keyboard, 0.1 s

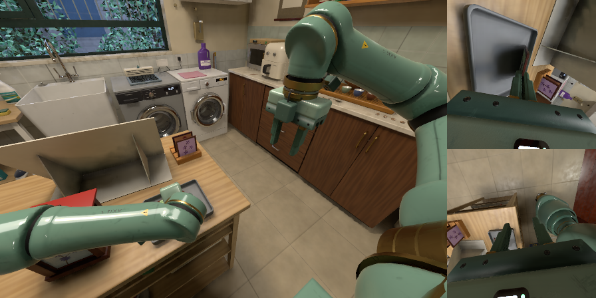R 147 226 307, -1 100 0, 61 0 -79, 45. L -155 424 282, -38 69 62, -35 -73 59, 3. Base. Head -31 38. Camera 501, 0 62 79, 100 0 0

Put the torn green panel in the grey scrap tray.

L> x3
